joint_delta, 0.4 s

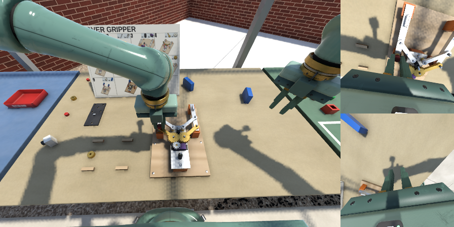R joints 131 72 -108 120 -116 115 -122, 423 -340 151, 0 0 -100, -76 -65 0, 19. L joints 126 15 -113 113 128 -79 112, 412 30 82, 0 0 -100, 1 -100 0, 14. Torso joints 245. Base. Camera 182 -2 432, 62 -1 -78, -2 -100 0

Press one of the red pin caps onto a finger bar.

R499499500498500499499500 L490498495496488506499492
